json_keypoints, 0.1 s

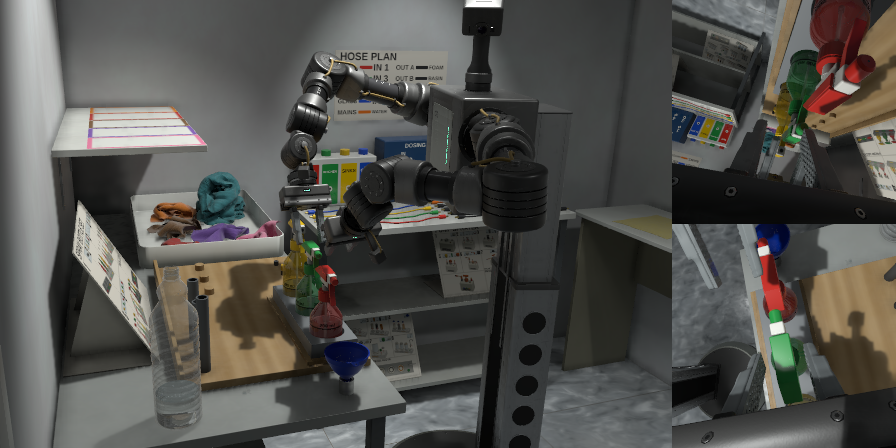R 463 192 235, -13 48 -87, 97 26 0, 42. L 405 284 243, 19 -72 -67, 94 32 -7, 36. Base. Camera 511 1618 695, -7 -96 -29, -100 7 2
{"right": {"points": [478.4, 134.4, 338.8, 433.0, 183.9, 234.7, 493.0, 200.1, 234.7]}, "left": {"points": [381.6, 369.7, 323.5, 431.7, 292.7, 241.2, 378.4, 274.5, 245.2]}, "base": [0.0, 0.0, 0.000]}

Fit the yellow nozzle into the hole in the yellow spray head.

{"right": {"points": [477.8, 132.7, 345.5, 432.4, 182.4, 241.5, 492.3, 198.6, 241.5]}, "left": {"points": [352.3, 378.8, 313.4, 401.6, 298.0, 234.5, 350.2, 276.7, 244.3]}}
